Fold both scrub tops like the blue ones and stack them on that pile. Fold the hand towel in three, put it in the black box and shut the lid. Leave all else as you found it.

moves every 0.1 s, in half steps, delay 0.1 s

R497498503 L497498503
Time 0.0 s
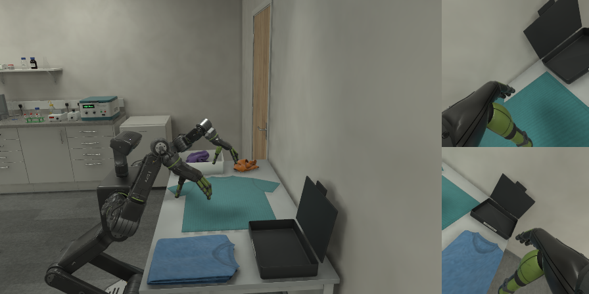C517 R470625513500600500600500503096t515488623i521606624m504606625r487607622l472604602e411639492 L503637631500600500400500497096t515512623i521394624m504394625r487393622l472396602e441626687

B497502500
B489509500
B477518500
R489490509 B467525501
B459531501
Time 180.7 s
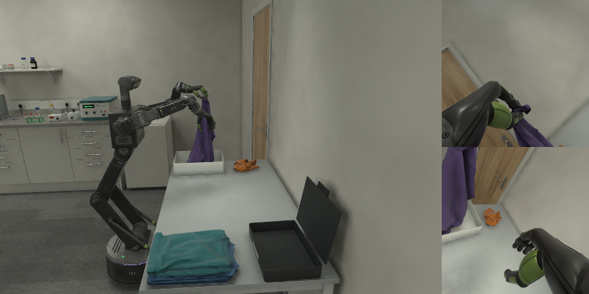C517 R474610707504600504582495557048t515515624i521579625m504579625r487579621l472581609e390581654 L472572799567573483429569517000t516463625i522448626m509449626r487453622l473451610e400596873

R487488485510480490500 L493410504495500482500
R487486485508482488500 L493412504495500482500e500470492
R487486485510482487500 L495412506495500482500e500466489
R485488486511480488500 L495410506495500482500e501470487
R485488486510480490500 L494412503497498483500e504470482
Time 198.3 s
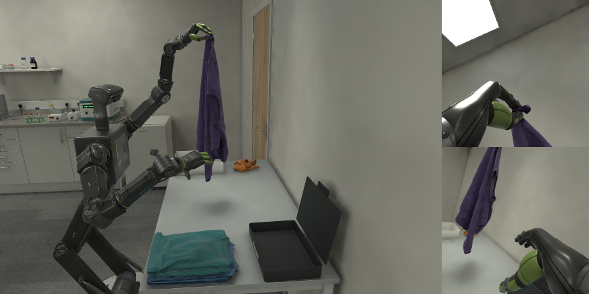C517 R472614553521573565570443542090t515494624i521599625m504600625r487599622l472600605e385635499 L487477646593526474475597506000t516463625i522448626m509449626r487453622l473451610e412553693

R494534544520524516500
R494536547520526516500
R494538550520526516500
R493538551519524518500
R492540553519524518500
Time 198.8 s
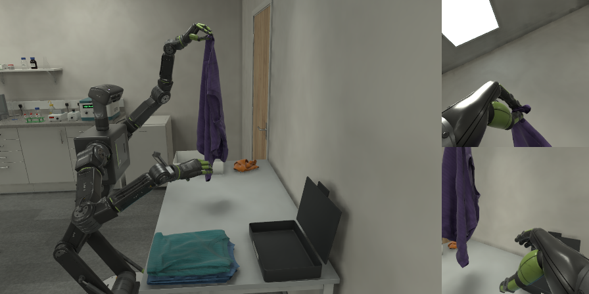C517 R472624565526563573586450513090t515494624i521599625m504600625r487599622l472600605e376637496 L487477646593526475475597506000t516463625i522448626m509449626r487453622l473451610e412553693

R490540557522526518500
R489542561522526518500
R492542564519526518500
R495542564519526518500
R495544569519526518500
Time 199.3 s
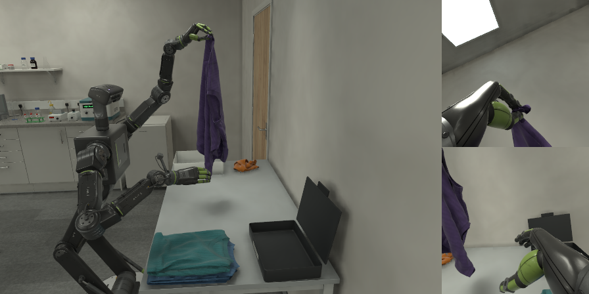C517 R470635580533554577592465484090t515494624i521599625m504600625r487599622l472600605e376650504 L487477646593526475475597506000t516463625i522448626m509449626r487453622l473451610e412553693

R494546574519526518500
R494544577519526518500
R492544578517526516500
R492548578517526516500
R492548572517524516500
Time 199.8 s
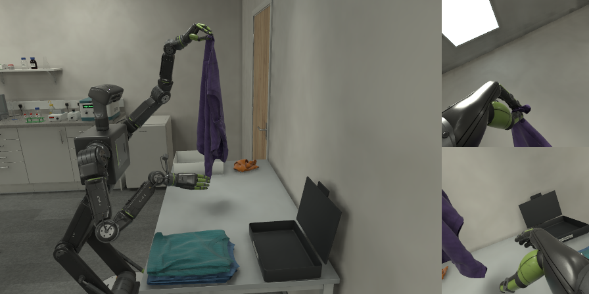C517 R469648600544546577589486457090t515494624i521599625m504600625r487600622l472600605e378675534 L487477646593526475475597506000t516463625i522448626m509449626r487453622l473451610e412553692

R495538558513518512500e485524577
R495524540509512508500e498508534
R496510518e503502511
Re501500501
hold
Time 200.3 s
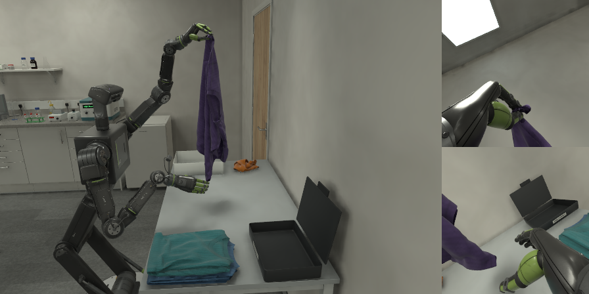C517 R468656613551542575583501444090t515494624i521599625m504600625r487599622l472600605e375682552 L487477647593526475475597506000t516463625i522448626m509449626r487453622l473451610e413553693

hold
hold
hold
R500498497
hold
R500498497
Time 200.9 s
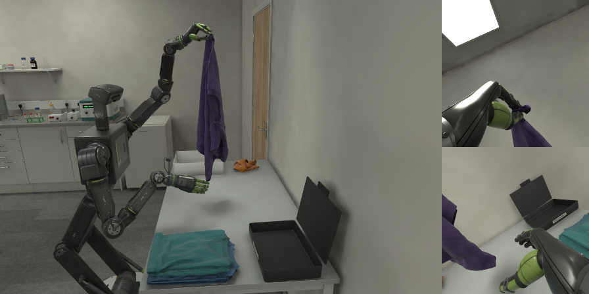C517 R469656613550542575583501444090t515494624i521599625m504600625r487599622l472600605e375681552 L487477646593526474475597506000t516463625i522448626m509449626r487453622l473451610e413553693

R499498499
hold
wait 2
R502500510501500499500e507500501
R508504521e513498504
R514508532503502497500e520496505
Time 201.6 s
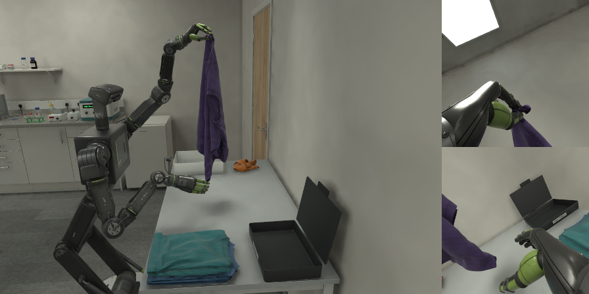C517 R469656613551542575583500444090t515494624i521599625m504600625r487599622l472600605e375681551 L487477646593526475475597506000t516463625i522448626m509449626r487453622l473451610e413553693

R518512539506502497500e524494506
R521512545506500497500e530494509
R522510546504500496500e534492513
R522508546503500497500e537490513
R524506545504500498500e540486513
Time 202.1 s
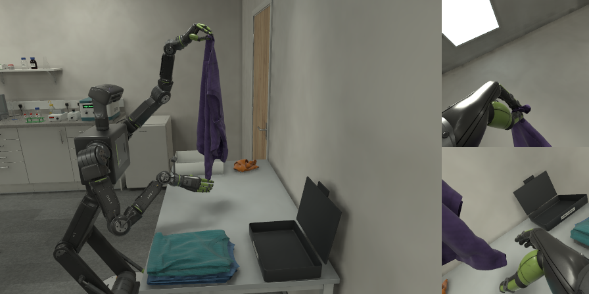C517 R474659623552538576583500444090t515494624i521599625m504600625r487599622l472600605e382680554 L487477646593526475475597506000t516463625i522448626m509449626r487453622l473451610e413553693

R525504543504500498500e540484513
R524504539503500497500e537484513
R519502532503500497500e531488510
R515500522e524490509
R506498511e514494505
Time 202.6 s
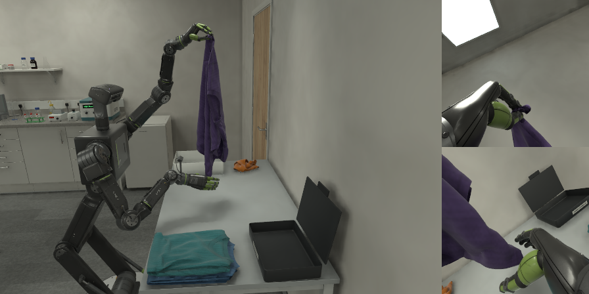C517 R482661635553534578583500444090t515494624i521599625m504600625r487599622l472600605e392676557 L487477646593526475475597506000t516463625i522448626m509449626r487453622l473451610e413553693

hold
hold
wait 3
Rt500505500i500495500m500495500r500495500l500496502
hold
Rt500505500i500495500m500495500
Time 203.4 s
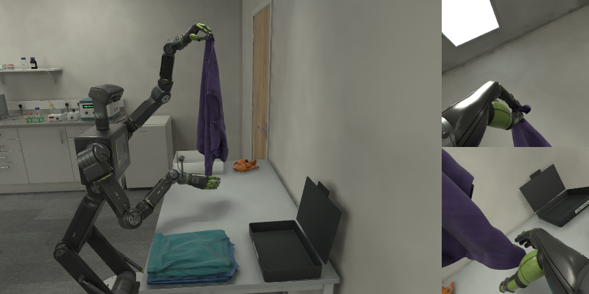C517 R483661637553534578583500444088t515495624i521598625m504599625r487599622l472599605e393676558 L487477646593526474475597506000t516463625i522448626m509449626r487453622l473451610e412553693

Rt500505500i500495500m500495500r500495500l500496502
Rt500505500i500495500m500495500r500495500l501496502
Rt500505500i500495500m500495500r500495500l501496502
Rt500505500i500495500m500495500r500495500l500495502
Rt500505500i501495500m500495500r500495500l500495501
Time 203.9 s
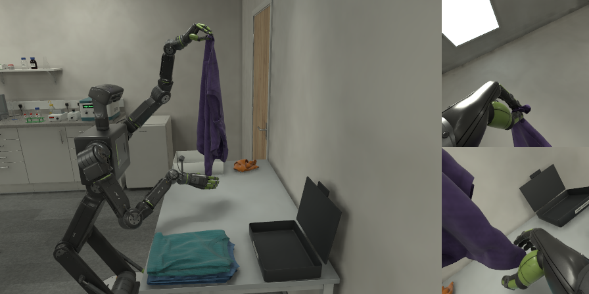C517 R483661637553534578583500444070t515504624i520588625m504590625r487590622l473592608e393676558 L487477646593526474475597506000t516463625i522448626m509449626r487453622l473451610e412553693

Rt500504500i501495500m500495500r500495500l500494501
Rt500504500i500495500m500495500r500495500l500496500
Rt500504500i500495500m500495500r500495500l500496500
Rt500504500i500495500m500495500r500495500l500496500
Rt500504500i500495500m500495500r500495500l500496500
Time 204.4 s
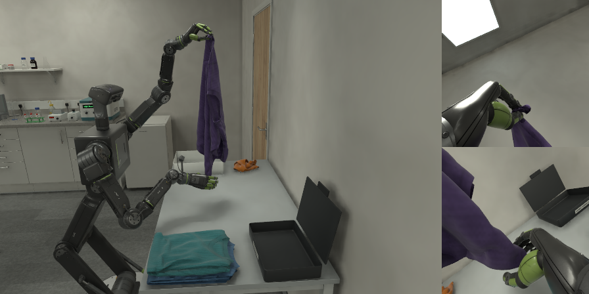C517 R483661637553534578583500444056t515510624i521581625m504582625r488582622l473584609e393676558 L487477646593526474475597506000t516463625i522448626m509449626r487453622l473451610e412553693

Rt500504500i500495500m500495500r500495500l500496500
Rt500504500i500495500m500495500r500495500l500497500
Rt500504500i500495500m499495500r500495500l500496500
Rt500504500i500495500m499495500r500495500l500496500
Rt500504500i500495500m500495500r500495500l500496500
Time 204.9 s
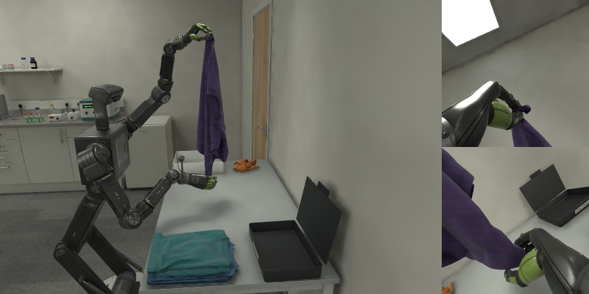C517 R483661637553534578583500444043t515516624i521573625m504574625r488575622l473578609e393676558 L487477646593526474475597506000t516463625i522448626m509449626r487453622l473451610e412553693

Rt500505500i500495500m500495500r500495500l500496500
Rt500505500i500495500m500495500r500495500l500496500
Rt500505500i500495500m500495500r500495500l500496500
Rt500505500i500495500m500495500r500495500l500496500
Rt500505500i500495500m500495500r500495500l500495500
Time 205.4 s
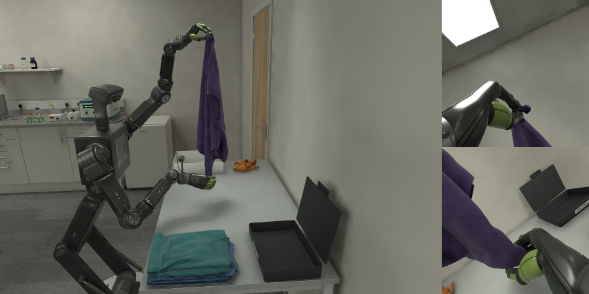C517 R483661637553534578583500444029t515522624i521565625m504567625r488567622l472572609e393676558 L487477646593526474475597506000t516463625i522448626m509449626r487453622l473451610e412553693

Rt500505500i500495500m500495500r500495500l500495500
Rt500505500i500495500m500495500r500495500l500495500
Rt500505500i500495500m500495500r500495500l500494500
Rt500505500i500494500m500495500r500495500l500494500
Rt500505500i500494500m500495500r500495500l500494500
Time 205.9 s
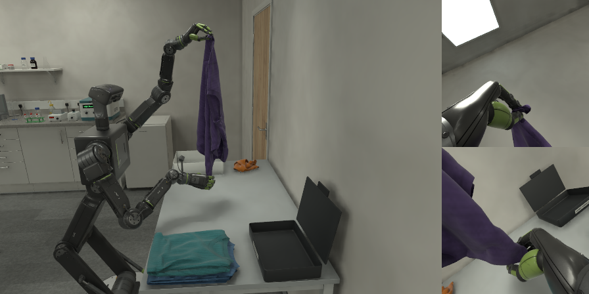C517 R483661637553534578583500444014t515530625i521558626m504559625r488559622l472563610e393676558 L487477646593526474475597506000t516463625i522448626m509449626r487453622l473451610e412553693

Rt500505500i500494500m500495500r500495500l500494500
Rt500505500i500494500m500494500r500494500l500494500
Rt500505500i500494499m500494500r500494500l500494500
Rt500505500i500494499m500494500r500494500l501494500
Rt500506500m500495500r500495500l501494500
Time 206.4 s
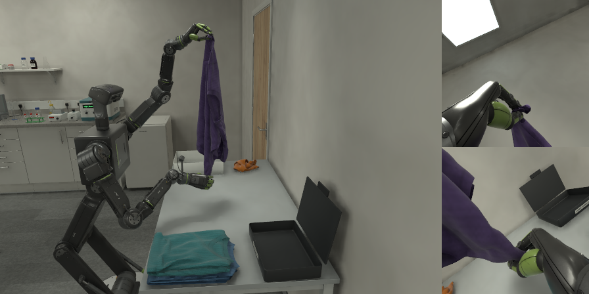C517 R483661637553534578583500444000t515537625i521549625m504551626r487551622l472554610e393676558 L487477646593526474475597506000t516463625i522448626m509449626r487453622l473451610e412553693

Rt500506499
Rt500507499
Rt500507499
hold
Rt500507499
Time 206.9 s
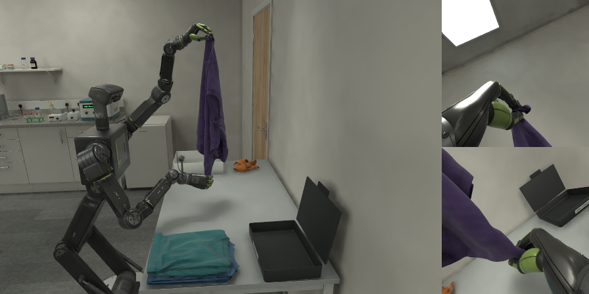C517 R483661637553534578583500444000t515540625i522550625m504548626r487547622l473549610e393676558 L487477646593526474475597506000t516463625i522448626m509449626r487453622l473451610e412553693

Rt502516494i498493497m501495497
Rt504529486i498485494m501491495
Rt506539477i497479490m501488493
Ri499478489
hold
R498496493t506534479
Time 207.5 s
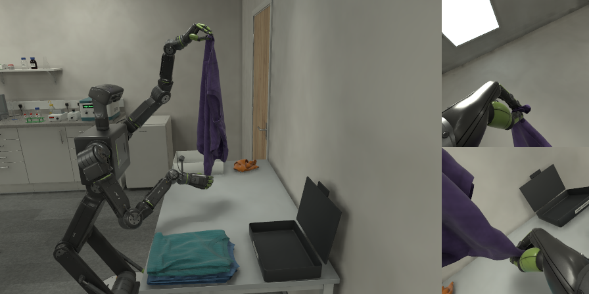C517 R483661637553534578583500444000t515546624i521552626m505547626r487547622l473549610e393676558 L487477646593526474475597506000t516463625i522448626m509449626r487453622l473451610e412553693

R501492476501502499500 L495498506501500501500
R504488455503504497500 L495500514
R507482432506504497500e496492449 L496502524502498504500
R509476418506504497500 L497504530502498507500
R512472412504504496500 L497504533
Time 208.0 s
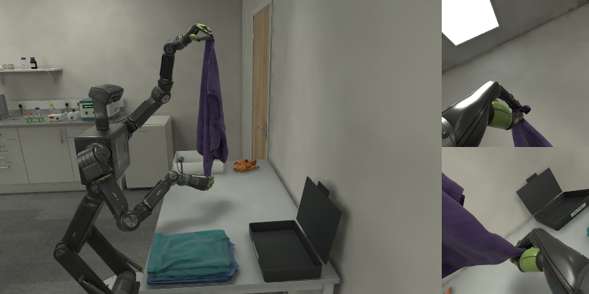C517 R484659628555532577581500442000t515547623i522552626m505547626r487547622l473549610e392675551 L487478650593528475473596507000t516463625i522448626m509449626r487453622l473451610e412554694

R510472413504506496500 L497506533502498504500
R509470415506506497500e490480438 L498508531503498506500
R508468413504504496500e492474432 L497508533503500506500
R506464415497502492500e492468429 L497512533502502507500
R505462416490500490500 L497514533502502507500
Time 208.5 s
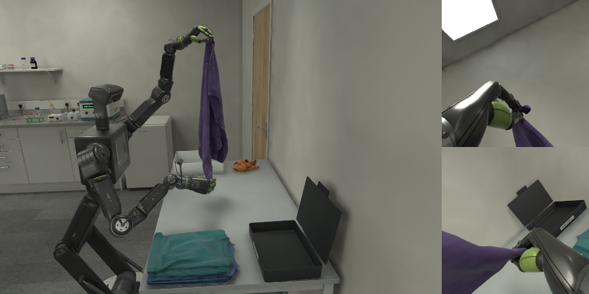C517 R487652604560527576579500438000t515547623i522552626m505547626r487547622l473549610e389670534 L487480658592533477468595508000t516463625i522448626m509449626r487453622l473451610e411555699

R506456418483496489500 L498512534502504507500
R509452421477494486500 L502514535503506506500
R509450421476494485500e494430422 L504516537503508506500
R509450423476494485500e491426425 L505518535502508507500
R509450423476492485500 L505522538502506507500
